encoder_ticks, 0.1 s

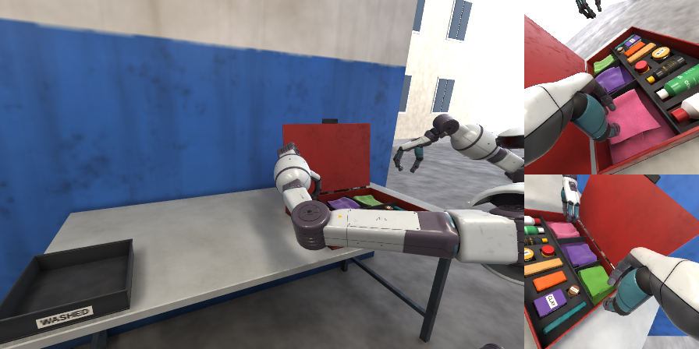R joints 122 58 -57 119 84 -84 29, 676 -190 1064, 1 0 -100, 86 51 1, 31, tips 21 32 154, 30 84 154, 6 84 154. L joints 111 48 -56 78 108 -91 -60, 817 285 924, 2 -2 -100, 0 100 -2, 31, tips 22 -32 153, 30 -83 155, 6 -84 154. Torso joints 275. Base. Camera -117 974 1361, 87 -40 -28, -41 -91 2
3436,2709,1401,3402,3001,1090,2377,31,21,32,154,30,84,154,6,84,154,3309,2590,1413,2931,3278,1017,1362,31,22,-32,153,30,-83,155,6,-84,154,275,0,0,2048

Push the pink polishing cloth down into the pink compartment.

3438,2710,1401,3405,3000,1085,2385,31,21,32,154,30,84,154,6,84,155,3305,2591,1412,2930,3275,1018,1357,31,21,-32,153,30,-84,154,6,-83,154,275,0,0,2048
